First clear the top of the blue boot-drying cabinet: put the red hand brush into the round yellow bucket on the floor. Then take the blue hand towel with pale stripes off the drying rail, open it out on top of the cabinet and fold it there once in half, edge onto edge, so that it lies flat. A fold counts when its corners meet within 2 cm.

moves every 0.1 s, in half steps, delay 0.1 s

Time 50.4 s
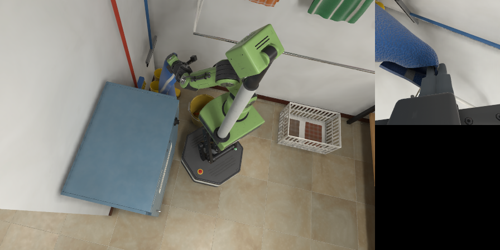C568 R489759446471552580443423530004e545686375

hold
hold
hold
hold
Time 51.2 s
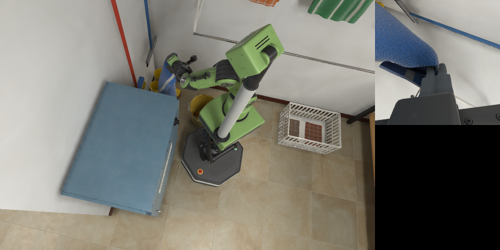C568 R489759446471552580443423530004e545686375

hold
hold
hold
hold
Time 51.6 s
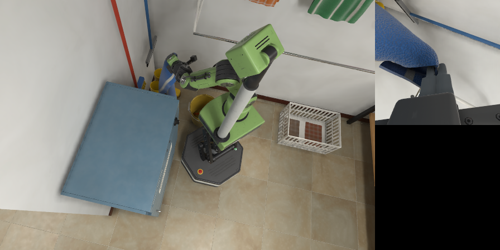C568 R489759446471552580443423530004e545686375

hold
hold
hold
hold
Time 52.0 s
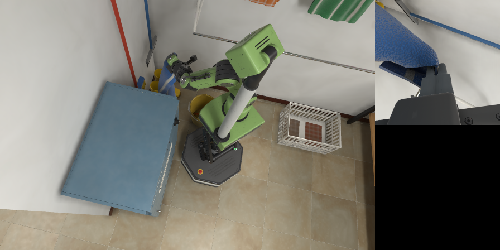C568 R489759446471552580443423530004e545686375

hold
hold
R498502499500488500500e505498498
R493506496501476498500
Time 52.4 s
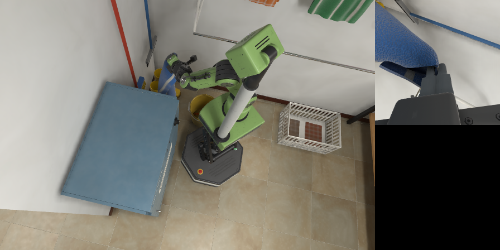C568 R489759446471552580443423530004e545686375

R489508494501468498500
R488510494499462497500
R486512493499460497500
R485512490502460496500
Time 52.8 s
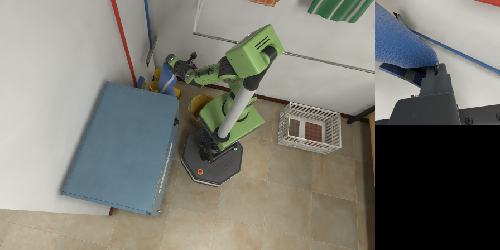C568 R486761445454553571436424515004e548684378

R485512490502460496500
R485512490499458497500
R488512489499458497500
R488512489499458497500
